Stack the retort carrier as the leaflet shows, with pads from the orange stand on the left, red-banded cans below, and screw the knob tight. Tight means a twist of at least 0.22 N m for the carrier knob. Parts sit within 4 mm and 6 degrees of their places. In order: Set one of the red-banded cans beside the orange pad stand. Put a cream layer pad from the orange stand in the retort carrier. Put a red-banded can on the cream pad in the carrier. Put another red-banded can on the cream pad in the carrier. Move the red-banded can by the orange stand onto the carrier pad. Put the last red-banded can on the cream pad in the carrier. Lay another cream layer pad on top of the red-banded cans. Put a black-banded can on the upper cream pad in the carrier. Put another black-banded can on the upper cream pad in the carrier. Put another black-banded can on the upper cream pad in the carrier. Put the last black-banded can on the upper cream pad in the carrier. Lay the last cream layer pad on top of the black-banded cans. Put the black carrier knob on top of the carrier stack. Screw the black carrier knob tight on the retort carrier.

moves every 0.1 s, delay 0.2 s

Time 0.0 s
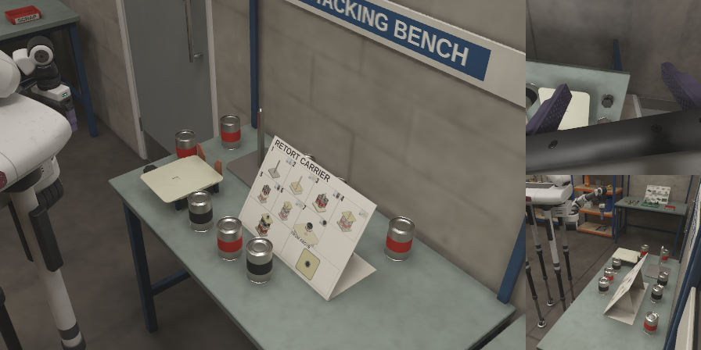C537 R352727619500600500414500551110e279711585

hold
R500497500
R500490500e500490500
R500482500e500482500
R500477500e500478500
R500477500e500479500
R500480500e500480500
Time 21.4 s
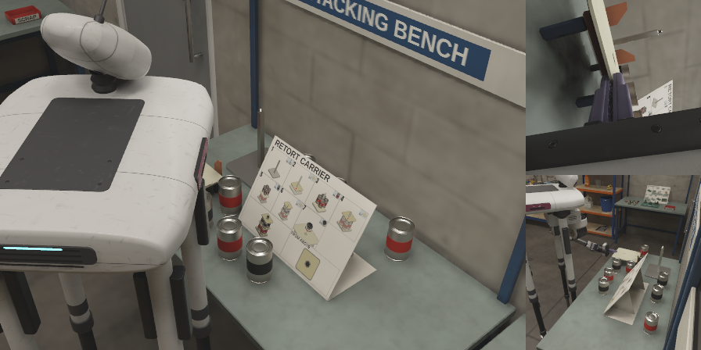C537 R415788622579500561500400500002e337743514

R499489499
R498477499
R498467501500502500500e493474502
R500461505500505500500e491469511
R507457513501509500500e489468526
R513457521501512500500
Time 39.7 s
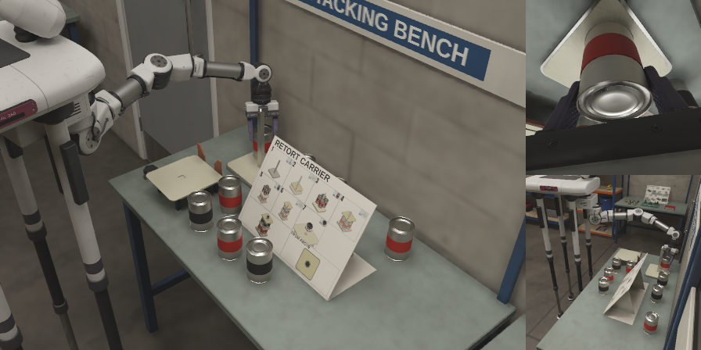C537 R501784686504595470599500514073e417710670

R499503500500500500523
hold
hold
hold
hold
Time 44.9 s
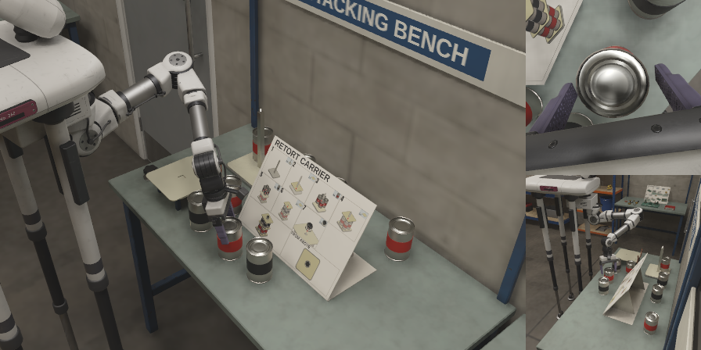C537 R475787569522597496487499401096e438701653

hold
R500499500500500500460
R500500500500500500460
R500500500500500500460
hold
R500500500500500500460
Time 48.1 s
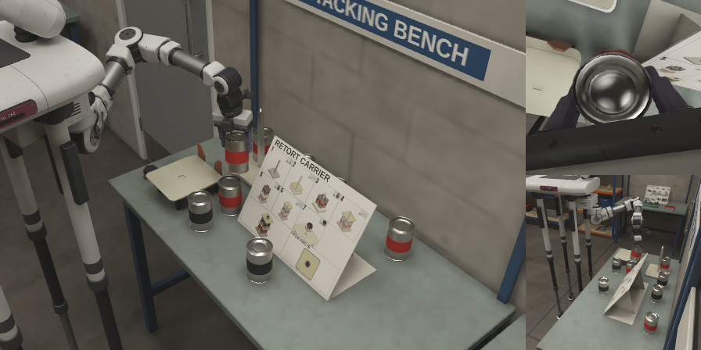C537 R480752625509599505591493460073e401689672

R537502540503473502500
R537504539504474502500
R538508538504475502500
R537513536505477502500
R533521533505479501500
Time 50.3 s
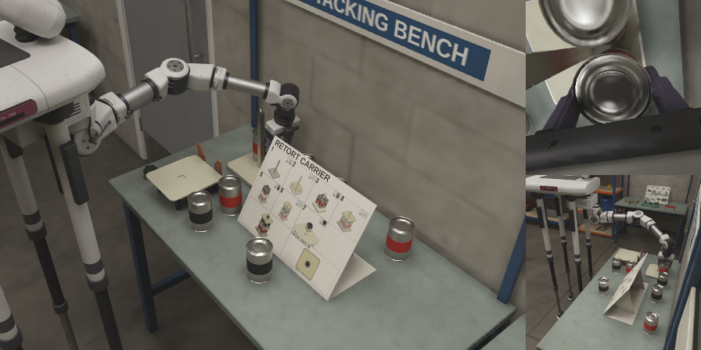C537 R513784671487597518580500561073e432708659

R497500499
R496501499
R497501500
R498503500501500500523
R499502500
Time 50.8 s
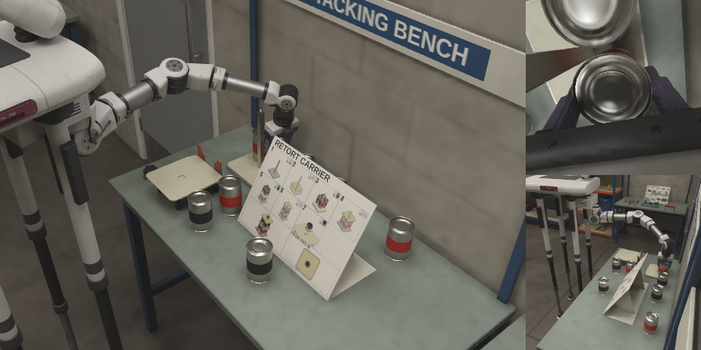C537 R512785671487597518580500560073e432708659

hold
hold
hold
hold
hold
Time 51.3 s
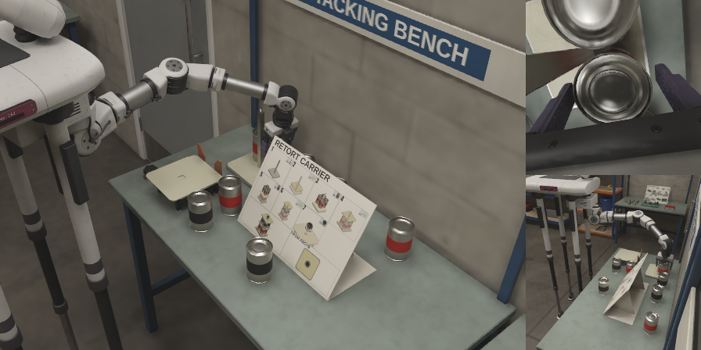C537 R512785671487597519580499560096e431708660

hold
hold
hold
R500501500
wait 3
R502487498
R504472495
R504461492499503500500
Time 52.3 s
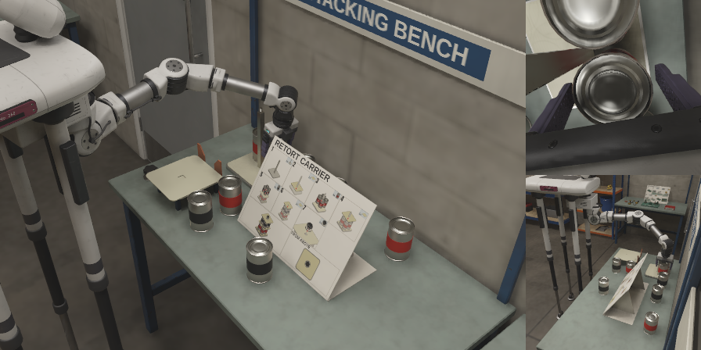C537 R512785671487597519580499561096e431709660

R501457489498508501500
R496456486496517501500
R491458483495526502500
R486462481495530501500
R482468479494531501500
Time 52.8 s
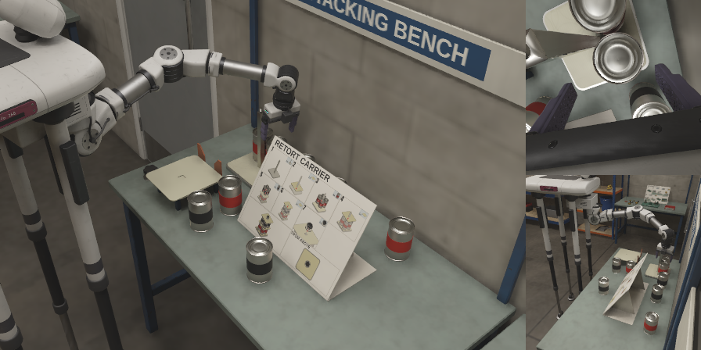C537 R512764665489598517589502545096e429698659

R480473478495531501500
R479478477496531501500e475489511
R477483476496531500500e474493512
R476487476496531500500e474496512
R475490476496530499500
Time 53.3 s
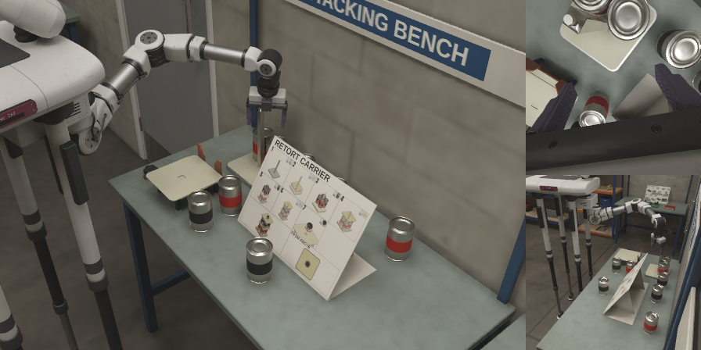C537 R501748653497599514599505487096e417688665

R475494475497530499500
R474498475498531498500
R474501475498531498500
R475505475498531498500
R475509475499531497500
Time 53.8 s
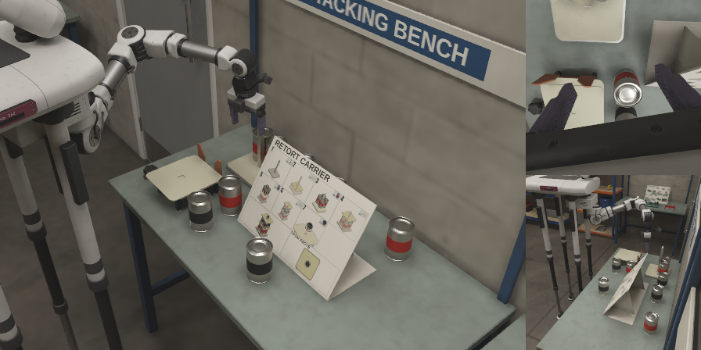C537 R487744640506599508576500435096e403687671

R476515475500531496500
R478521476500530496500
R481528478501530496500
R484534480501530496500
R489539483501528495500e492530507
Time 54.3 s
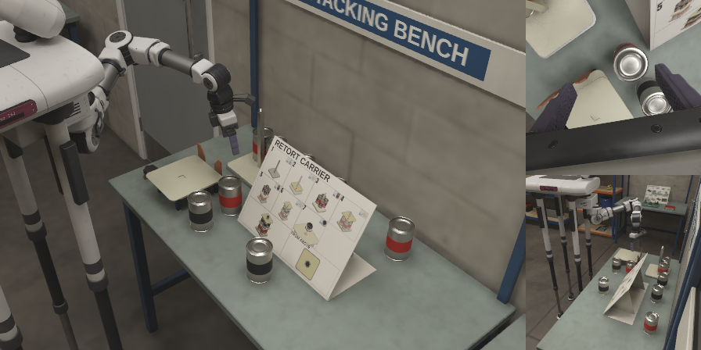C537 R475752627516599502527497404096e392693676

R494541486502524495500e495529506
R498534491501514497500e500523503
R501524496e503514501
R501512499
R500504500500500500500
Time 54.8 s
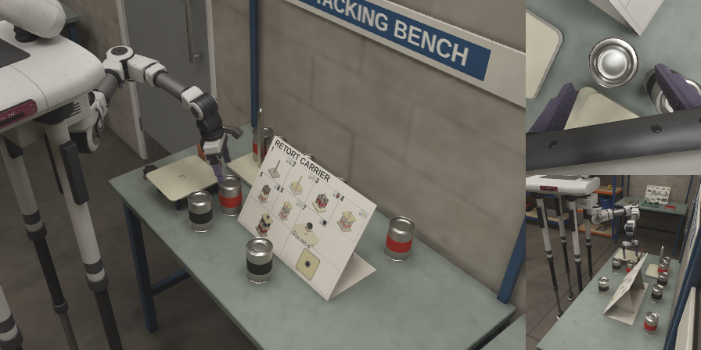C537 R471771620522597496487499401096e389707679

R500500500
hold
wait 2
R502511500
R505522499
R507528499
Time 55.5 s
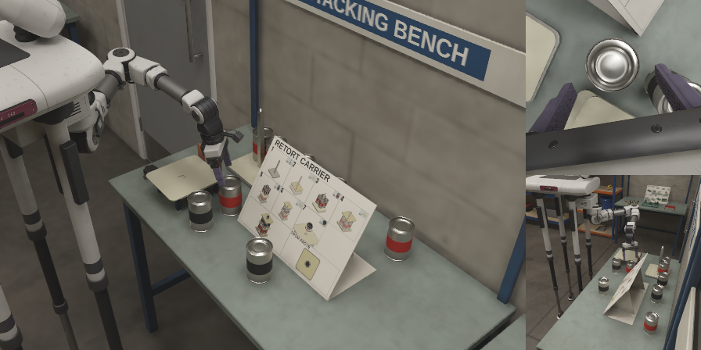C537 R471774620523597497487499401096e389708679

R506529500
R505524499
R504518499
R502510500
hold
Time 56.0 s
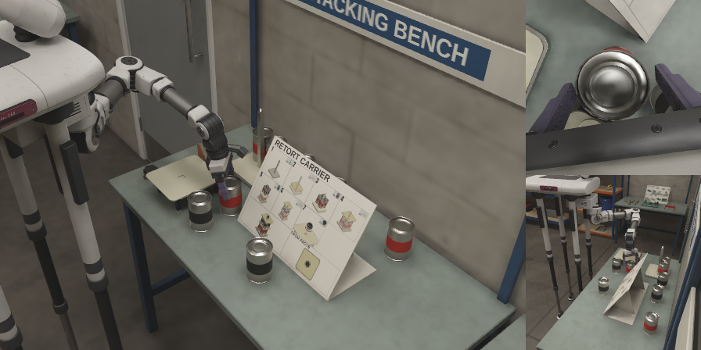C537 R474788619522597496487499401096e393715679

hold
R500500500500500500460
R500500500500500500460
R500500500500500500460
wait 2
R500500500500500500460
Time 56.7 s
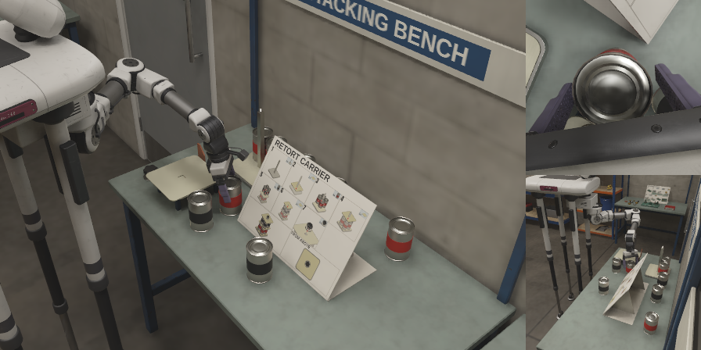C537 R474789619522597496487499401094e394717679

R500500500500500500460
R500500500500500500490
R500500500500500500490
R500500500500500500490
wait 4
R500487500
R501473501500499500500
R504464504500492500500
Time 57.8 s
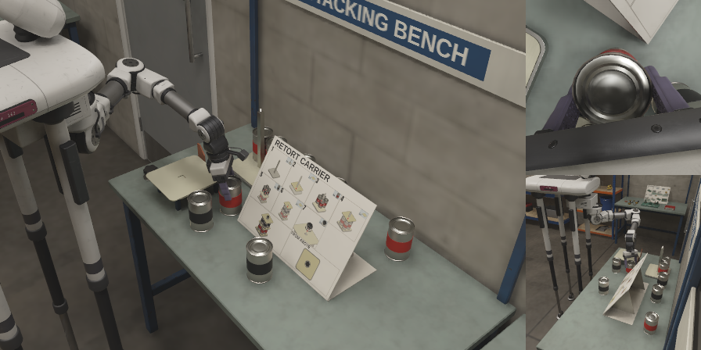C537 R474789619522597496487499401073e394717679

R508461508499484501500
R516463517499477501500
R522468525499472500500
R526476533499471500500
R527483539500472500500
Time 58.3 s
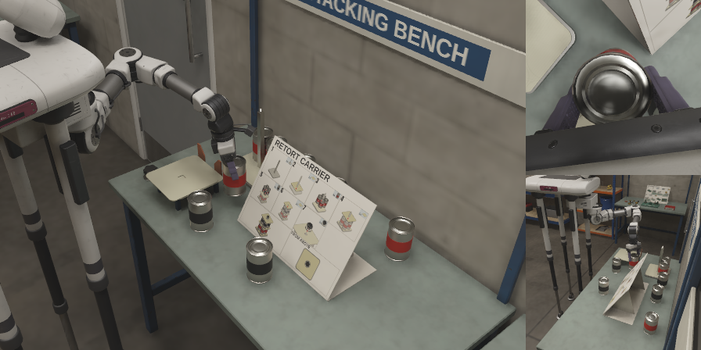C537 R478772623521598500509498400073e395708678

R526495544501476499500
R523505545501481499500
R519516542502486500500
R514523536503491500500
R509528526502495499500
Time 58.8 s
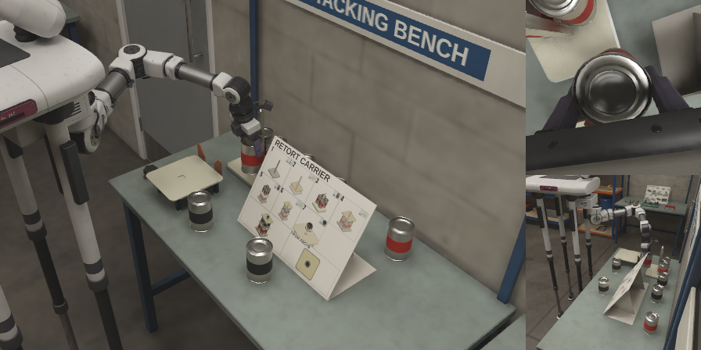C537 R493768647519598510556498417073e399704676

R504529517
R502525511
R501520507
R500511503
hold
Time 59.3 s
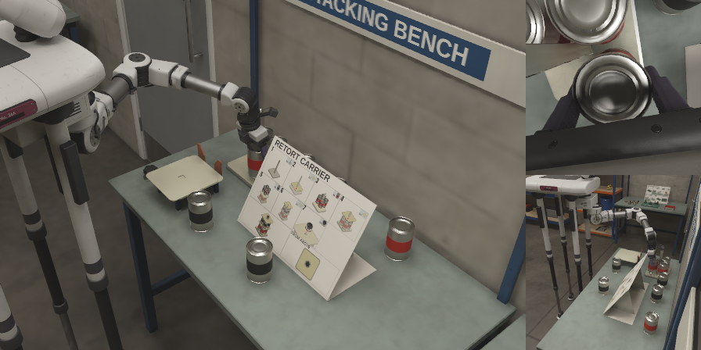C537 R496781657518597513561499421073e401711677

hold
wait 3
R501500502
R502501504
R501502503
R500503501500500500522
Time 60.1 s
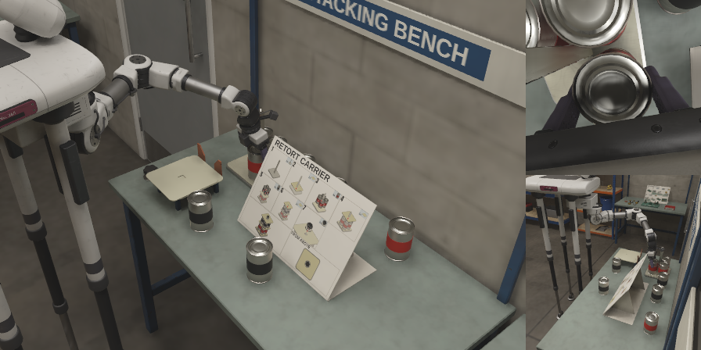C537 R497784659519597514561499421073e401713677

hold
hold
hold
hold
hold
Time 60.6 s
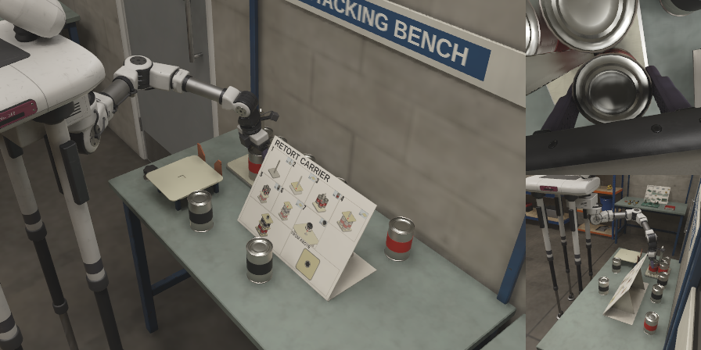C537 R497786659519597513561499421083e401714677

hold
hold
R497487498
R495473496
R492462492499499500500
R490459487498498501500
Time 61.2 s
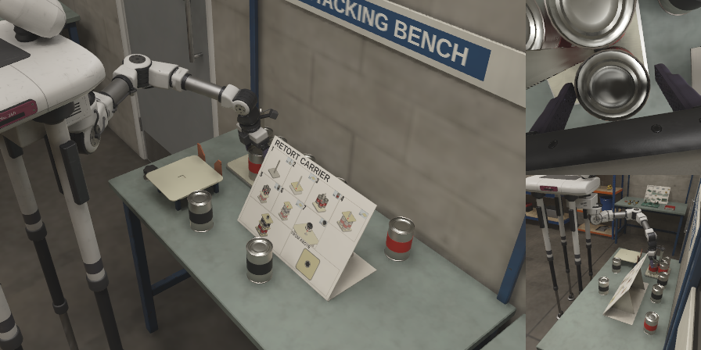C537 R496782659519597514561499421095e401713677

R490456481494497501500e491485501
R490456474490497500500
R490457467487498500500
R493459463486500500500
R498463459485501501500
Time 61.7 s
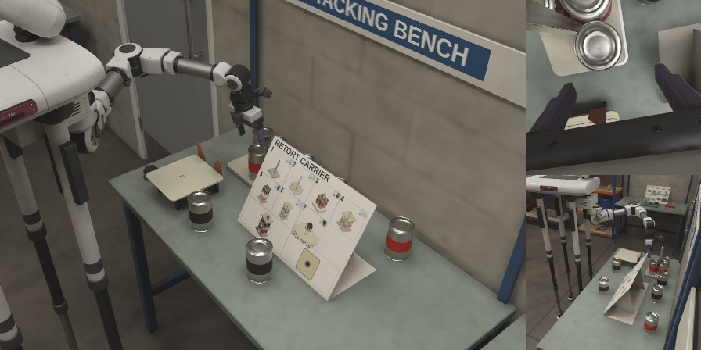C537 R491759649518598504564491424095e396704677

R504468456485501502500
R512475453485500503500
R519481451487499504500
R525488452489495505500
R529492454492492507500
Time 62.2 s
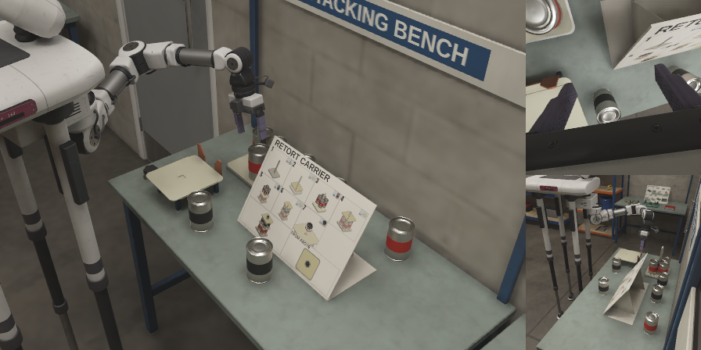C537 R493741626515596478565473429095e401701675

R531495457495488508500
R532496458497484509500
R533496459500481510500
R533495460502479510500e544488460
R533494461503478509500
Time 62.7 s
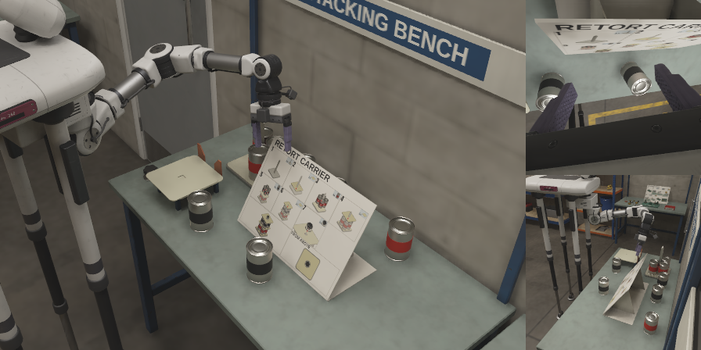C537 R509738602507595470582477447095e424698663

R533493461503477509500
R533490460503478508500
R532489460504481507500
R531489462503485505500
R528489464501489503500
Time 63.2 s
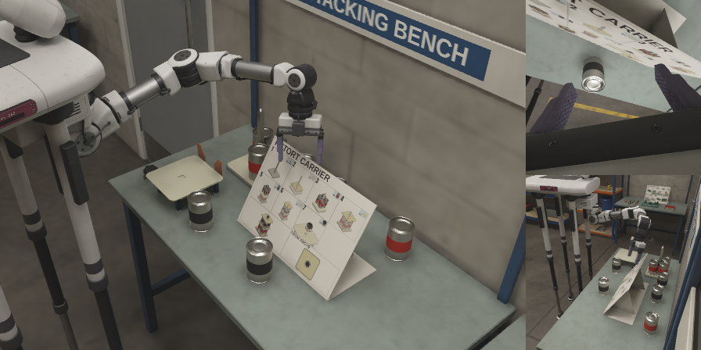C537 R526734582501597476598494481095e446691638

R521490472
R514493482
R507497492
R502499498500500500500
hold
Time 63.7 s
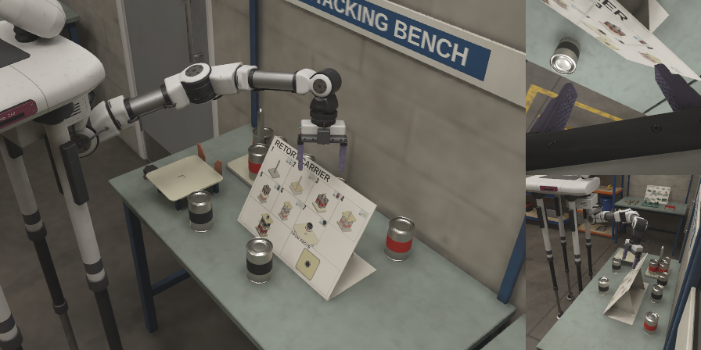C537 R539728565499598478600500497095e457690612

hold
hold
R500500500 B499498501
B499494503
B498490505
B497487507
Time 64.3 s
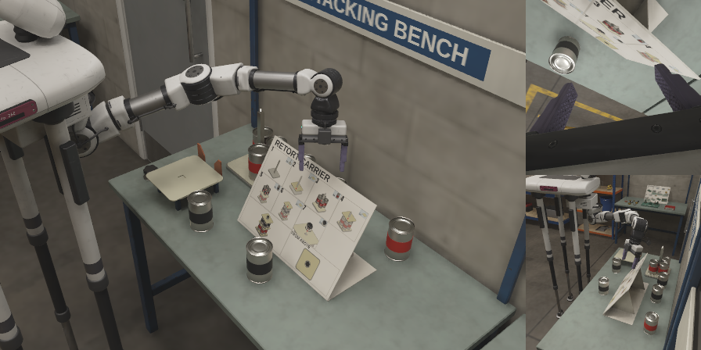C537 R539728565499598478600500497095e458690611

B496483509
R500500500 B495479511
B495476513
B494473515
B493470516
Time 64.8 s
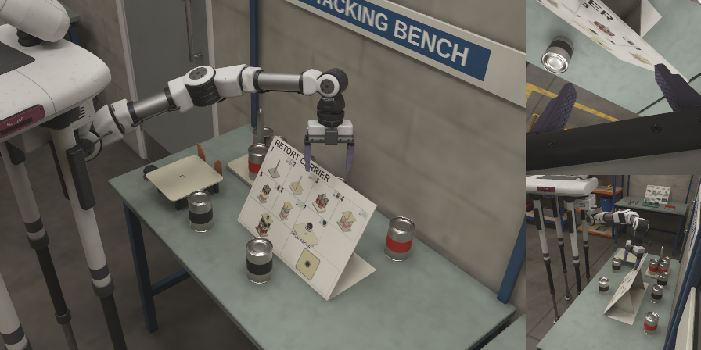C537 R544728564500598478600500500095e461690608

B493467518
B493465519
B492462521
B491460522
B491459522
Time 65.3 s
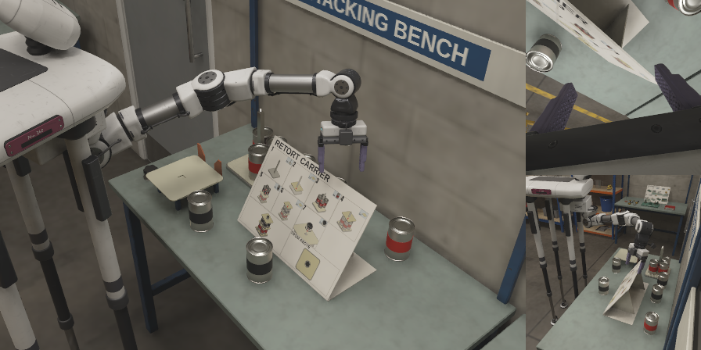C537 R553729564501598478600500507095e467690602

B491457523
B491456524
B491455524
B490455524
B490455524
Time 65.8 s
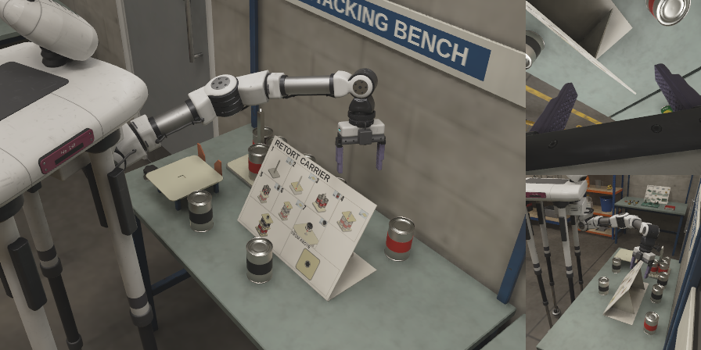C537 R565729564503598478599500516095e476690595

B491456524
B491456524
B491457523
B491458522
B491460522
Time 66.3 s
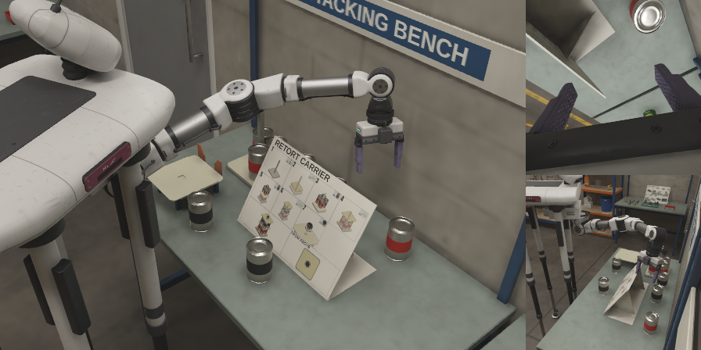C537 R578729566505598478597500525095e486690588

B492462521
B492465519
B493467518
B493470517
B494472515
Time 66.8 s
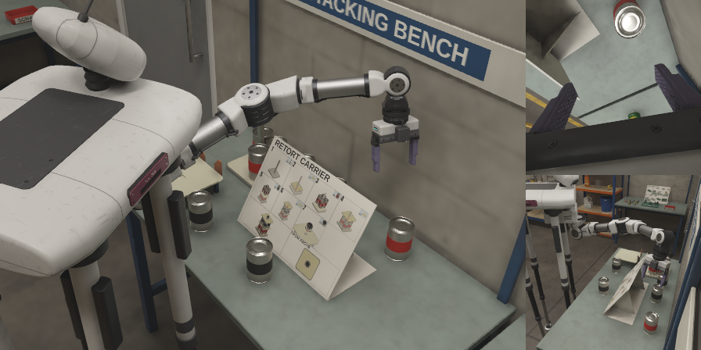C537 R589729568507598479595500532095e495690583

B495476513
B496479511
B496483509
B497487507
B497490505
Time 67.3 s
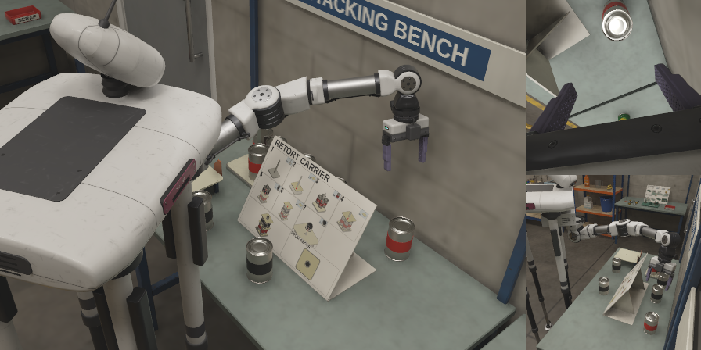C537 R595729570508598479593500537095e502690580

B498494503
hold
hold
R499502500
R500514500
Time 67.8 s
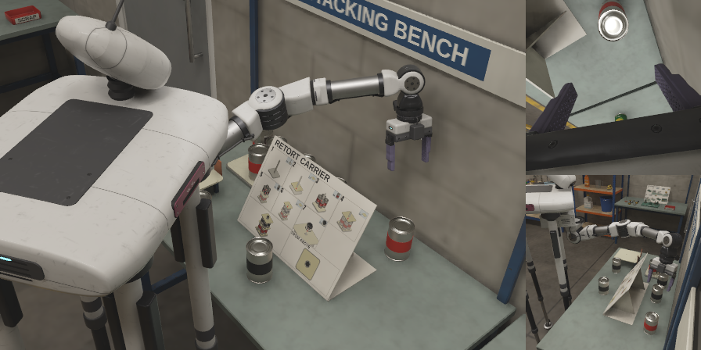C537 R597729570508598479592500538095e504690579

R500529499500500499500
R499542498500501496500
R498550498500501494500
R498553500
R501552502500500500500
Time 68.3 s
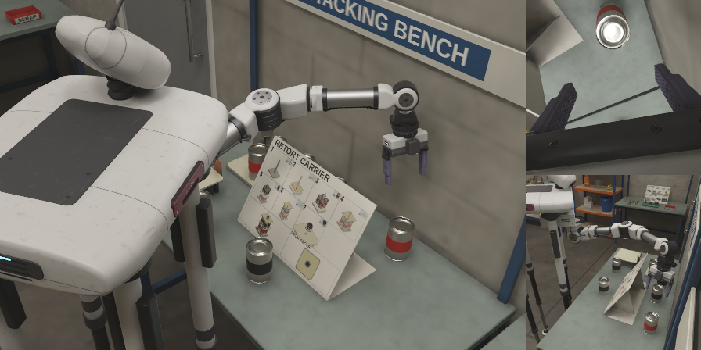C537 R597742569511597480593497537095e501694584

R504550502500499503500
R505545502500499504500
R504535501500499503500
R503524499
R502512499
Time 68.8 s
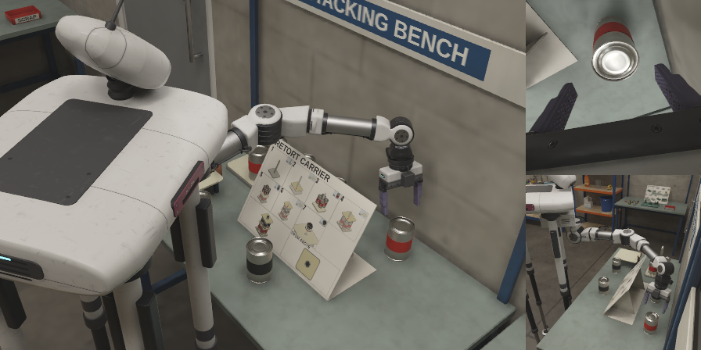C537 R598769570509597479592499538095e502707587

hold
hold
hold
hold
R501511498
R502523496
